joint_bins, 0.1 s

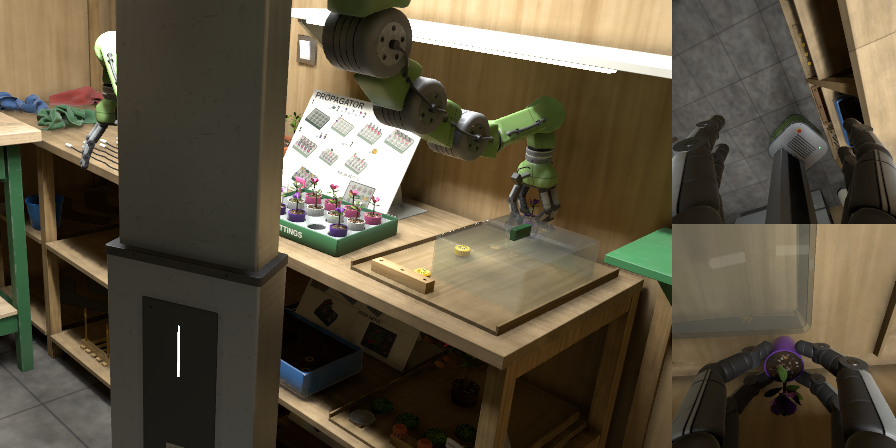R joints 28 48 6 45 143 112 54, 628 -483 920, 10 -5 -99, 47 88 0, 23, tips 19 -20 145, 18 20 146, -18 19 145, -18 -18 145. L joints 46 -30 84 62 113 156 -163, 333 460 981, 0 0 -100, 64 -77 0, 126, tips 18 74 147, 18 -74 147, -18 -74 147, -18 74 147. Torso joints 762. Base. Camera -1144 -560 1473, 90 29 -33, 33 -94 8

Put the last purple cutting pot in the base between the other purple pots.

128 127 135 131 121 141 121 18 128 128 128 128 127 128 128 127 128 128 129 128 128 128 128 128 128 128 128 255 128 128 128 128 128 128 128 128 128 128 128 128 128 128 128 128
